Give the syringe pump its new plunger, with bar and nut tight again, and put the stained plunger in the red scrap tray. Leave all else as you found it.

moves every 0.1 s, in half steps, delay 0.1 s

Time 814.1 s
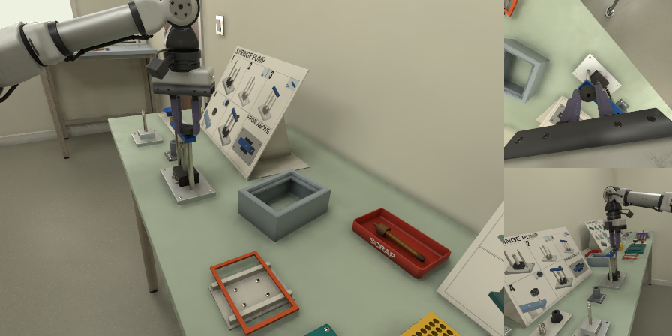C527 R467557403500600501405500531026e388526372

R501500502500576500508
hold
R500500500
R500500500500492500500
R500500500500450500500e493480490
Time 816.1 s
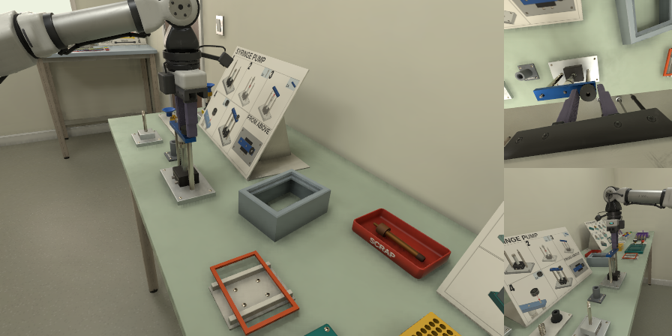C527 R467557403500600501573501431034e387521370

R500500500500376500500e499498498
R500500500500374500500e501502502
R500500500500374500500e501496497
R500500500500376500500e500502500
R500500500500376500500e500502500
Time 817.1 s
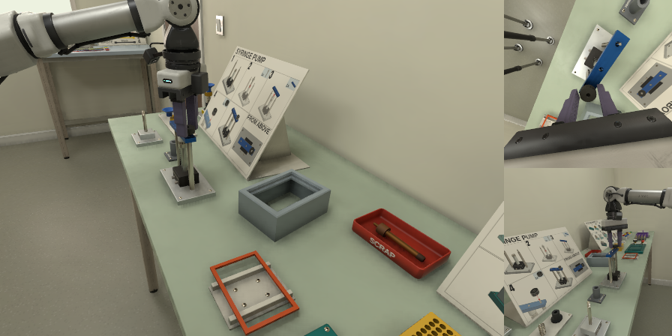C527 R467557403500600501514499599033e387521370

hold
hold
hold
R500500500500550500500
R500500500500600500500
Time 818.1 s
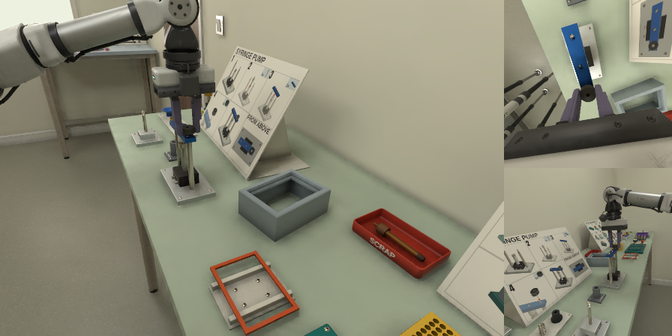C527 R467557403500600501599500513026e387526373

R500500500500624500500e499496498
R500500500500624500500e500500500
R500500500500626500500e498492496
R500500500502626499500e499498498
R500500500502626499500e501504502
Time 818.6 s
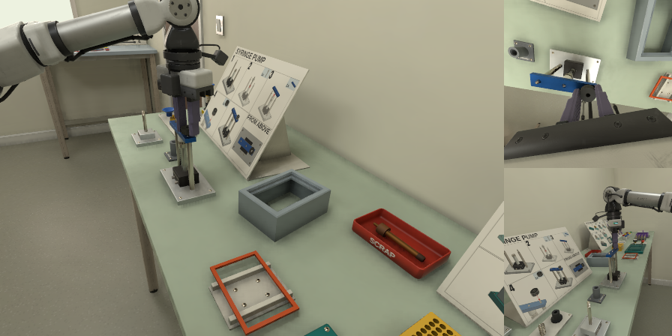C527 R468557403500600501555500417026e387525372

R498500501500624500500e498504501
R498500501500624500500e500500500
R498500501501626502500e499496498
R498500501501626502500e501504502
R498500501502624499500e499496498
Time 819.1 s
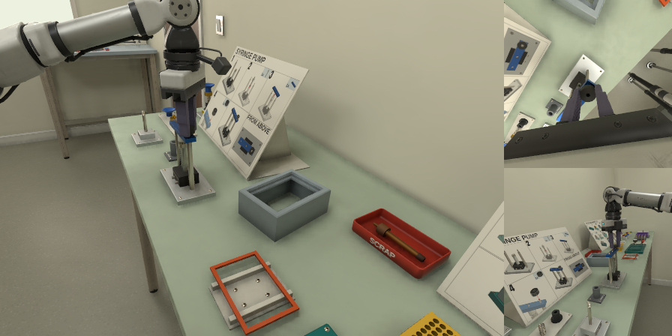C527 R468557403500600500459500409026e388526373

R498500501502624499500e500500500
R498500501502626499500e499494498
R498500501502626499500
R498500501502624499500e499496498
R500500500502624499500e499498498
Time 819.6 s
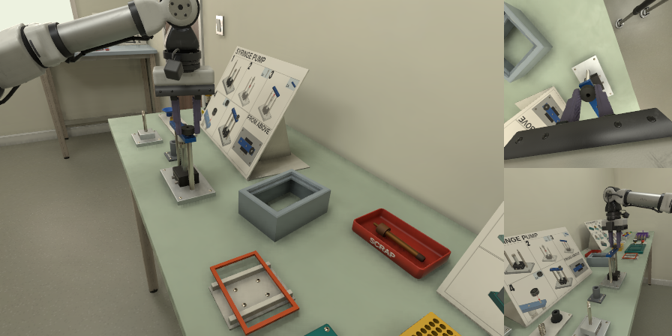C527 R467557403500600500400500497026e388526373

R500500500502626499500e499498498
R500500500500618500510e500500500
R500500500500576500508
hold
hold
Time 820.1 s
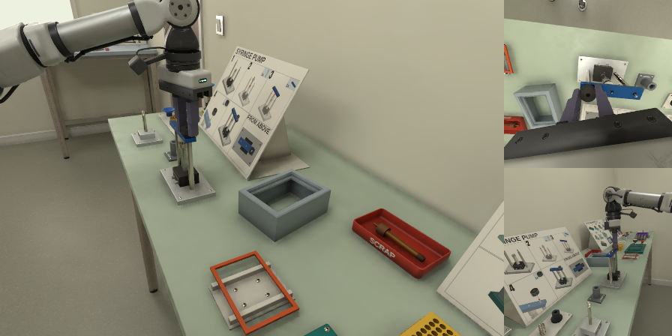C527 R467557403500600501427500569034e388526373

hold
hold
R500500500500492500500
R500500500500452500500
R498500501500406500500e496468485
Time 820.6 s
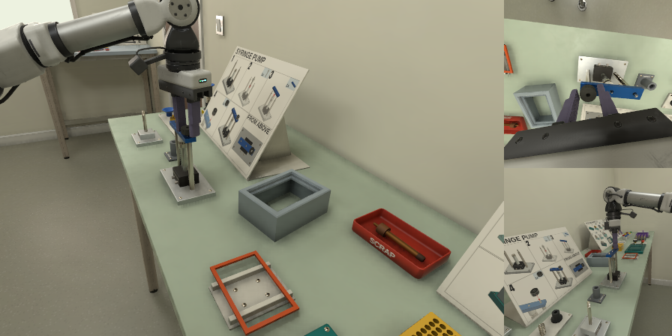C527 R467557403500600501414500551034e387525372

R498500501500380500500e496466485
R500500500500374500500e497486493
R501500502500374500500e499496498
R501500502500376500500e501504502
R500498500500376500500e500500500
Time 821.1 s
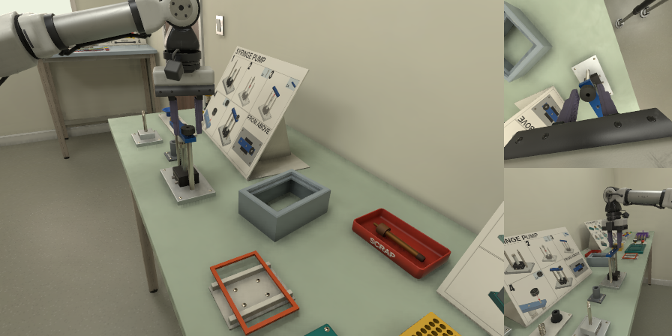C527 R467557403500600501411500454034e387521370

R499500498500374500500e498504501
R500500500500374500500e497498497
R500500500500376500500e497500499
R500500500500376500500e499498498
R500500500500374500500e498502501
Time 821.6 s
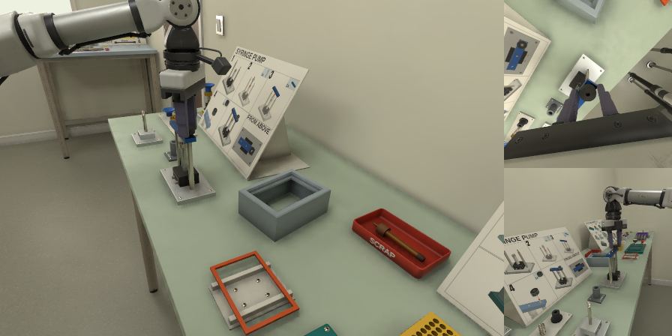C527 R467557403500600500502500400034e387521370

R500500500500374500500e497500499
R500500500500376500500e498502501
R500502500500376500500e499498498
R500500500500374500500e500502500
R500500500500374500500e499498498
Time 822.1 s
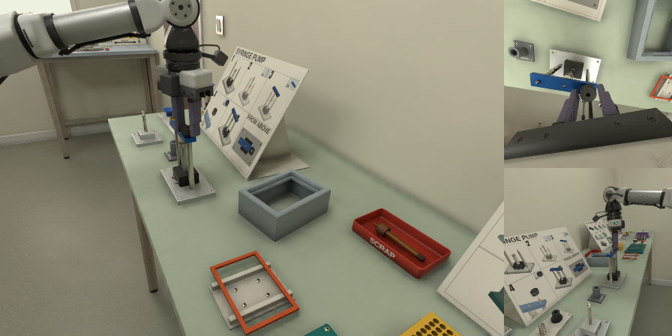C527 R467557403500600500591500459034e387521370

R500500500500376500500e500500500
R500500500500376500500e500500500
R500500500500374500500e500500500
R500500500500374500500e500500500
R500500500500376500500e501502502
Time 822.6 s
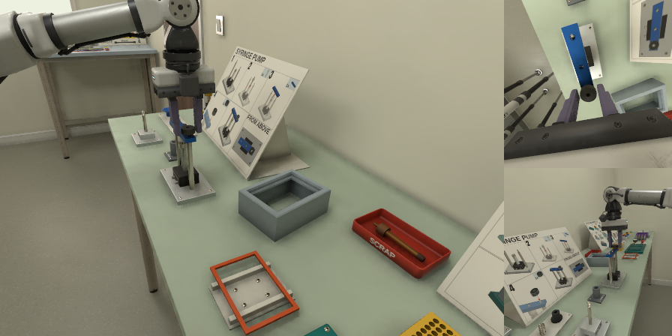C527 R467557403500600501569499573034e387521370

R500500500500376500500e500500500
R500500500500384500466e500500500
R500500500500424500500
R500500500500470500500
hold
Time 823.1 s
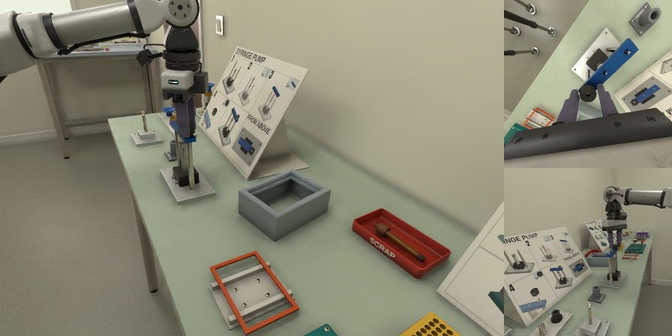C527 R467557403500600501509499600027e387521370

hold
hold
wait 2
R500500500500550500500e503522512
R500500500500600500500
R500500500500622500500
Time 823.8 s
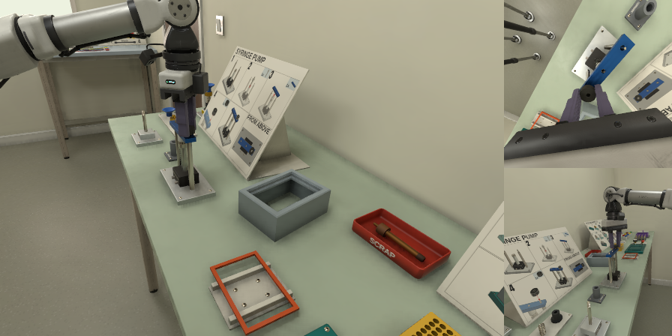C527 R467557403500600501551499586026e387524372

R500500500500624500500e502512506
R500500500500626500500e503502501
R500500500500626500500e498492496
R500500500500624500500
R499500498500624500500e499496498
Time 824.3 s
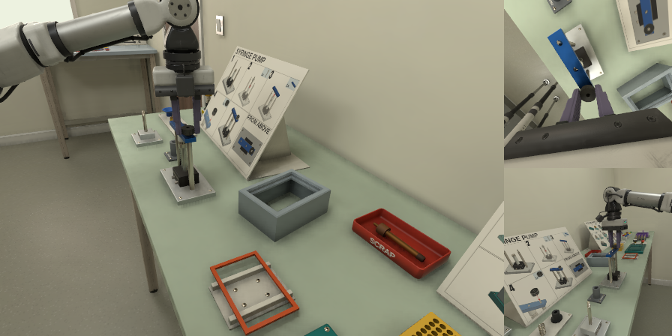C527 R467557403500600500600500503026e387526373

R499500498500626500500
R499500498500626500500e498494496
R499500498500626500500e497500499
R499500498500624500500e497496497
R497500499500624500500e498502501
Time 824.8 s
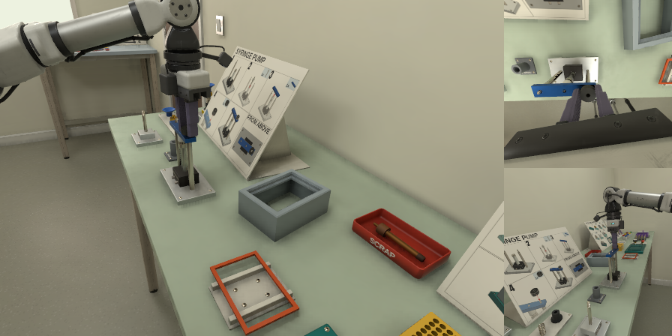C527 R468557403500600500546500411026e388526372

R497500499502626499500e497498499
R498500501502626499500e497500499
R498500501500626500500e500502500
R498500501500624500500e499498498
R498500501502624499500e498502501
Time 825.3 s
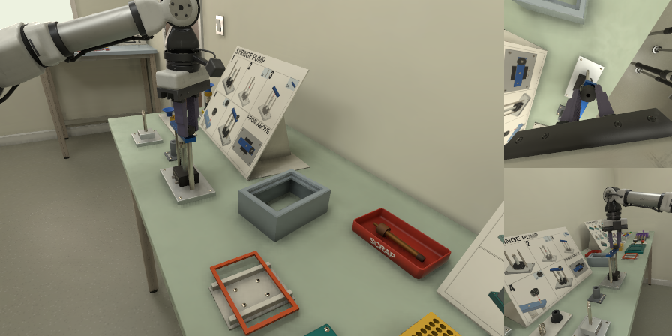C527 R468557403500600500431500427026e388526372

R498500501502624499500e497498499
R498500501502626499500
R498500501502626499500e499498498
R499500503500626500500e499498498
R499500503500624500500e498492496
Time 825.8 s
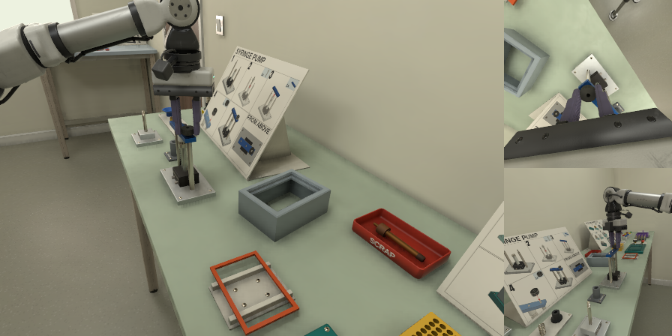C527 R467557403500600501405500531026e387526372

R501500502500616500510e498502501
R501500502500576500508
hold
hold
R501500502500500500500
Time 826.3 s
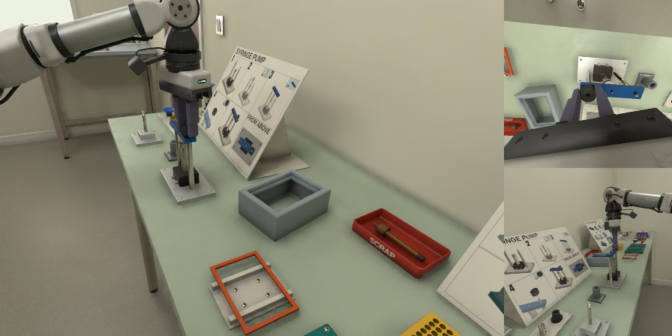C527 R467557403500600501427499569034e388526373

hold
R500500500500492500500
R500500500500450500500
R500500500500404500500
R500500500500380500500
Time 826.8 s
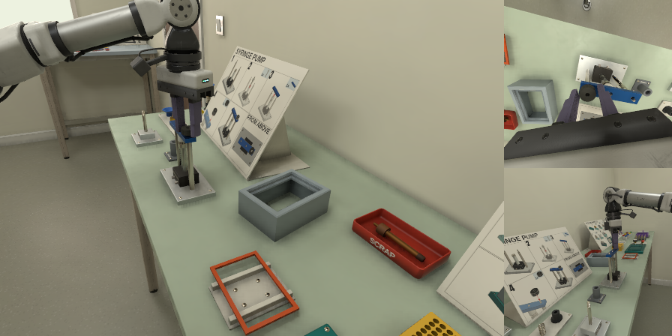C527 R468557403500600501409500541034e387524372

R498500501500376500500e496484491
R500500500501376497500e495492493
R500500500499376498500e497502499
R500500500500376500500e499498498
R500500500500376500500e501504502
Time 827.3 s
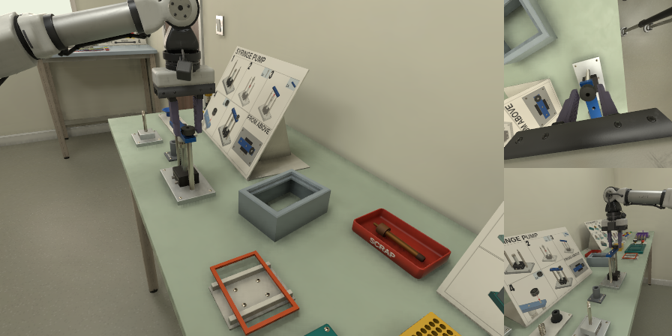C527 R467557403500600501423501436034e387521370

R500500500500376500500e500498500
R500500500500376500500e499506503
R500500500500376500500e499498498
R500500500499376498500e499498498
R500498500500376500500e499496498
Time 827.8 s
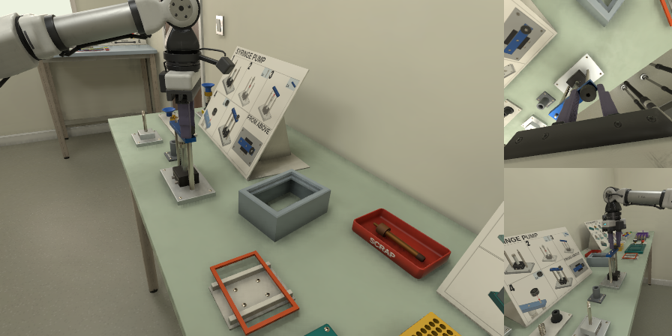C527 R467557403500600501523501403034e387521370

R500500500500376500500e499506503
R500502500500376500500e500500500
R500502500500376500500e497500499
R500498500500376500500e499496498
R500500500500376500500e499506503
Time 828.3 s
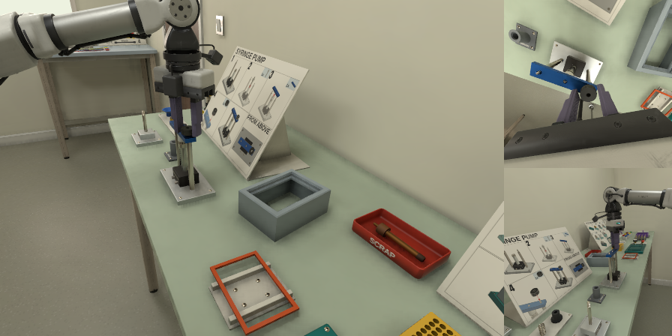C527 R467557403500600501597500477034e387521370

R500500500500376500500e499498498
R500500500500376500500e501504502
R500498500500374500500e499498498
R500500500500376500500e500500500
R500500500500376500500e499496498
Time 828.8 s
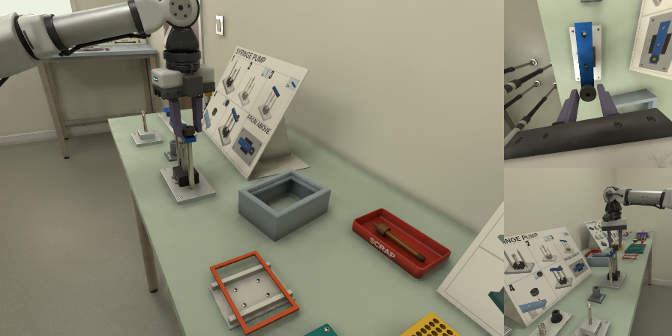C527 R467557403500600501563499578034e387521370

R500500500500384500466e499496498
R500500500500424500500
hold
hold
R500500500500500500500
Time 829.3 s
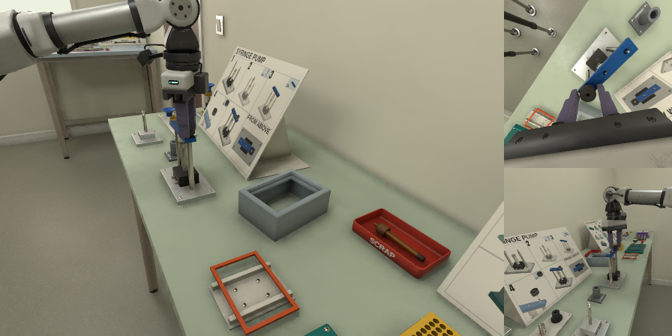C527 R467557403500600501512499599027e387520370

hold
hold
hold
R500500500500544500500
R500500500500590500500
R500500500500610500500
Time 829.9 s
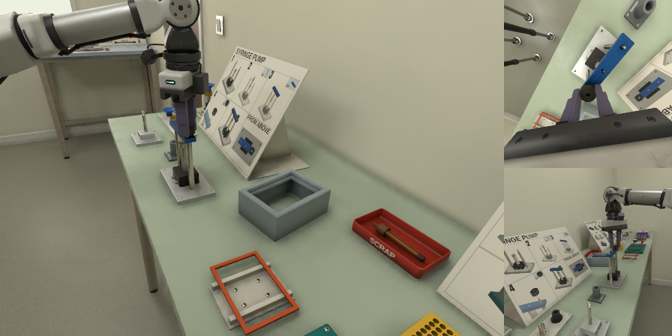C527 R467557403500600501541499591026e387523371

R500500500500610500500
R500500500500612500500e502510504
R500500500500612500500
R500500500500612500500e499496498
R500500500500612500500
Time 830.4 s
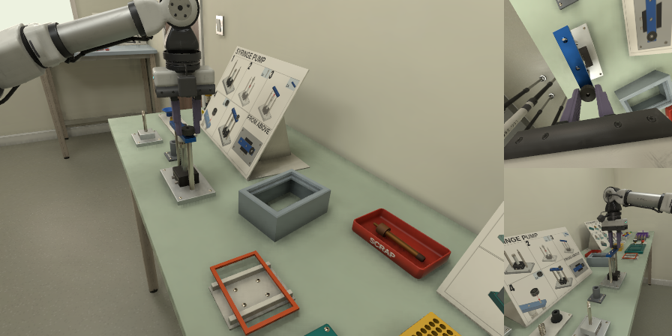C527 R467557403500600501599500515026e387526373

R500500500500612500500e499494498
R500500500500612500500e498494496
R499500498500612500500e500500500
R500500500500612500500e499498498
R499500498500610500500
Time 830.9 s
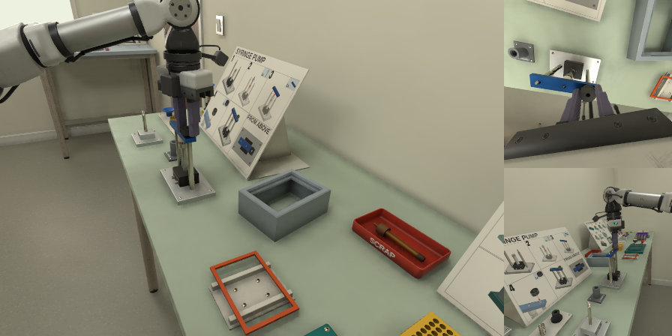C527 R468557403500600500565500424026e387526372

R498500501500610500500e498502501
R498500501500612500500e500498500
R498500501500612500500e498504501
R498500501500612500500e499498498
R498500501500610500500
